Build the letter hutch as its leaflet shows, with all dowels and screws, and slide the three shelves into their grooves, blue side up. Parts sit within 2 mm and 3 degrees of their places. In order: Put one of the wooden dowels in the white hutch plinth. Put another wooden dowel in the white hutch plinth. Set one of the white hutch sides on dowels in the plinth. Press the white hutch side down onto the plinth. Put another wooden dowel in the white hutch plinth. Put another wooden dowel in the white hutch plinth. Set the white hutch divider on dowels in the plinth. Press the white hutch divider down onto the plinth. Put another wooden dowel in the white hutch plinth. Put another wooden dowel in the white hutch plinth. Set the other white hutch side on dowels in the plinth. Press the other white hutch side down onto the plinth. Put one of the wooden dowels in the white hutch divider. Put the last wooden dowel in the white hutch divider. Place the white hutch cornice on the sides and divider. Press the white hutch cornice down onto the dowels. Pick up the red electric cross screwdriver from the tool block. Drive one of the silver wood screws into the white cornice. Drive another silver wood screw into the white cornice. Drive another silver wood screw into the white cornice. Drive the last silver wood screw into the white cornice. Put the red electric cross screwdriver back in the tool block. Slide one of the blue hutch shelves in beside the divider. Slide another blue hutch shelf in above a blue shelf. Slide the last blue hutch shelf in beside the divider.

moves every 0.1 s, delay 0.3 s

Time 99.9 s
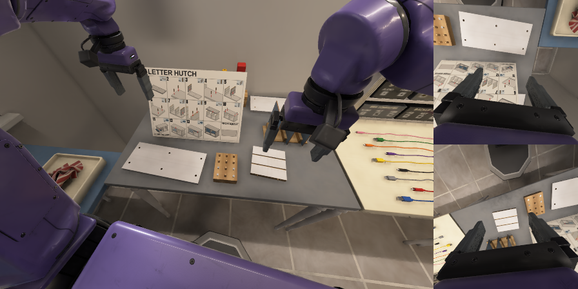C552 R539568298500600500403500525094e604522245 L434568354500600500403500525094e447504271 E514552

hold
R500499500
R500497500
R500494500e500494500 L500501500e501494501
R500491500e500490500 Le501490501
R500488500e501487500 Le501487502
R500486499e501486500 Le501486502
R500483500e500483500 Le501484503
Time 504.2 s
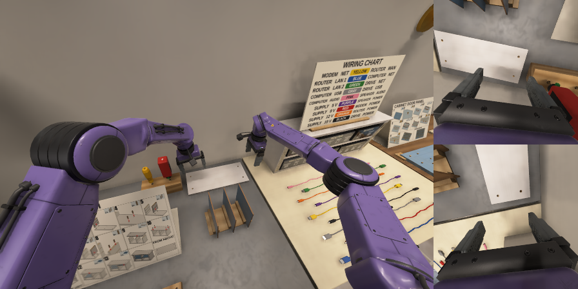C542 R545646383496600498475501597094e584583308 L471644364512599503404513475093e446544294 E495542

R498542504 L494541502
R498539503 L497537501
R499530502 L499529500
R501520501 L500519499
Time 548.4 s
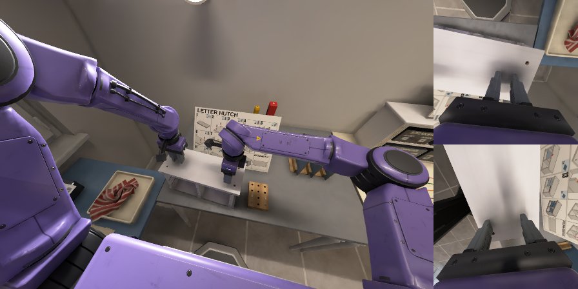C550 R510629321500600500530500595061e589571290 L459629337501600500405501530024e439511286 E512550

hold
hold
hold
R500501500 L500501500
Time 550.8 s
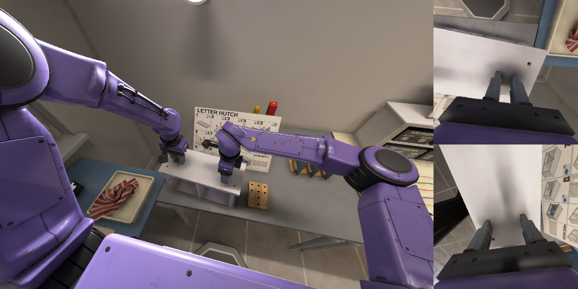C550 R509632322500600500530500595061e587572291 L459631337500600500405500530024e441512287 E512550

R500504500 L500504499
hold
L500505499
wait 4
R500505500
L500505500
R500506500 L500506500
hold
R500506500 L500506500
R500507500 L499506500
L500507500
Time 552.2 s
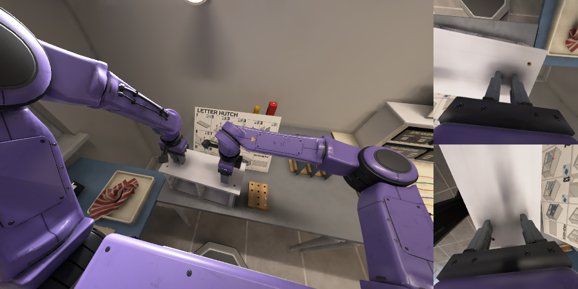C550 R509632322500600500530500595061e587572291 L459632338500600500405500530024e441512288 E512550

R500507500
R500507500
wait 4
R500508500 L500507500
L500508500
R500509500 L500509500
R500509501
R500510501 L500509500
L500509500
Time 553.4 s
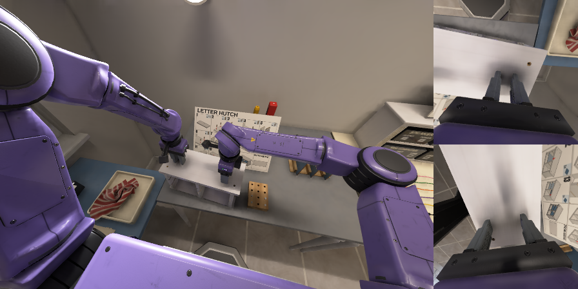C550 R509632322500600500530500595061e587572292 L459632338500600500405500530024e441512289 E512550

R500510501 L499510501
R500511501
hold
L499510501
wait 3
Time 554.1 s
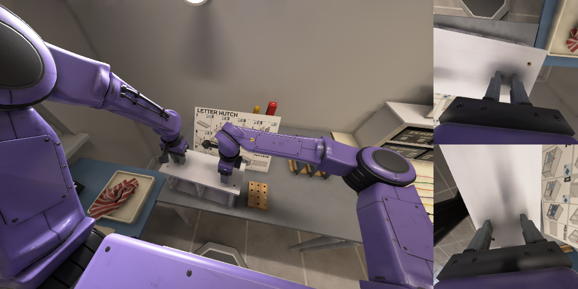C550 R508633323500600500530500595061e586573292 L459633339500600500405500530024e441513290 E512550

L499511501
R500512501
L500512501
R500513501
R500514501 L499513501
hold
L499514501
R500515501
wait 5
R500512501 L499512501
R500506501e501498500 L499505501e502496507
R500496501e501489500 L499495501e502486506
R500485501e501480500 L499484501e501478505
R500475501e501475500 L499475500e500474501
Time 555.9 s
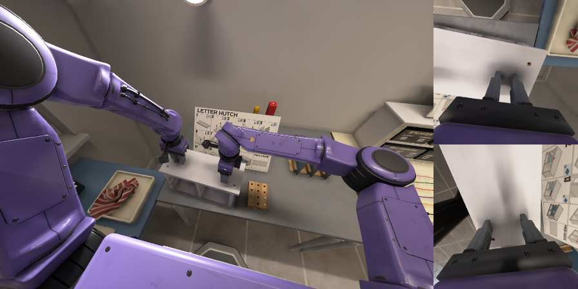C550 R508633323500600500530500595061e586572292 L459633339500600500405500530024e441513290 E512550

R500474498e500475500 L500474498e500474501
R500481498e500480500 L500481498e502480504
hold
hold
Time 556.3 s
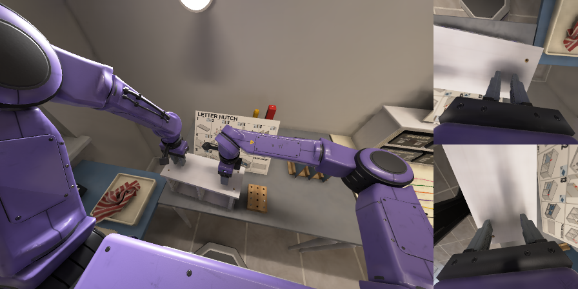C550 R509635322500600500530500595061e587572290 L459635337500600499405500530024e441512289 E512550

hold
R500500500
hold
hold
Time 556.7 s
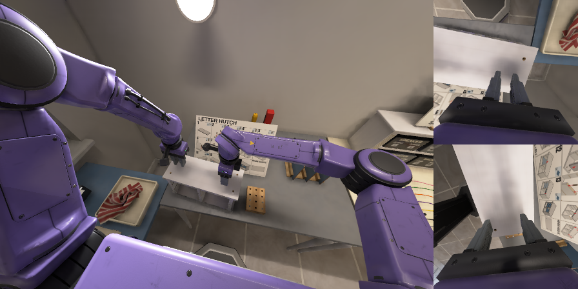C550 R509636322500600500530500595061e586574291 L458636338500600500405500530024e442514290 E512550

R506498502 L499500499
R514496506 L497500500500500500505
R525492510500499500500 L494498500
R535489514500498500504 L491497499
